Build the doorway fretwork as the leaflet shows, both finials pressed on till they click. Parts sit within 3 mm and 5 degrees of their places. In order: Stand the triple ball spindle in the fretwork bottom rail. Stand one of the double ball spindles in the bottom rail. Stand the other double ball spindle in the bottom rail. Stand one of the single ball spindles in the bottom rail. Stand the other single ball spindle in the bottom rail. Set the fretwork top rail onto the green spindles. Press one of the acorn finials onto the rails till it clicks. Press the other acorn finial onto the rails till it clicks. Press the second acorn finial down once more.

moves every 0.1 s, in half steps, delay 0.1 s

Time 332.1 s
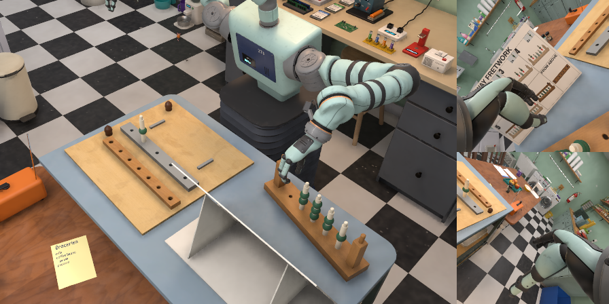C544 R419680615500600501424501435081t513490603i518589604m503590605e477651691 L545704441501600501580499561030t512482605i518439606m503440605e622672496

L429498558
L427498556
L425496552500502502500
L423496550e440520459
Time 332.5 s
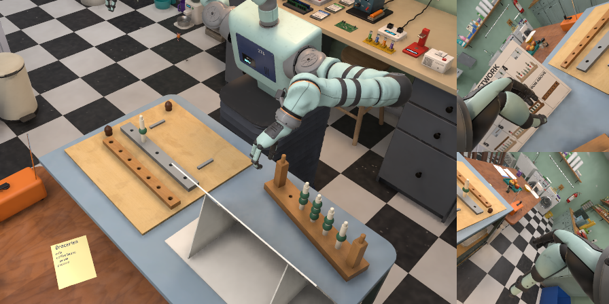C544 R419680615500600501424501435081t513490603i518589604m503590605e477651691 L528704453501600501580499561030t512482605i518439606m503440605e615675489

L425498554
L427498558
L429498558500502500500
L429496558
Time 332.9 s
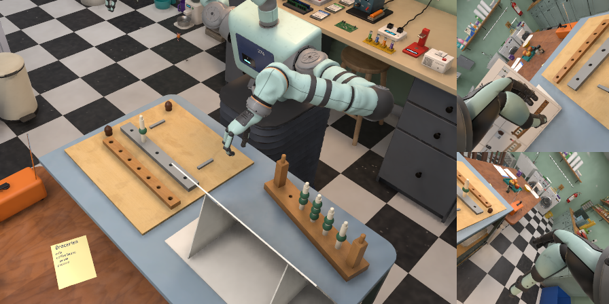C544 R419680615500600501424501435081t513490603i518589604m503590605e477651691 L511704465500600501580499560030t512482605i518439606m503440605e602679481

L429496556
L429498554
L429500554
L429502554
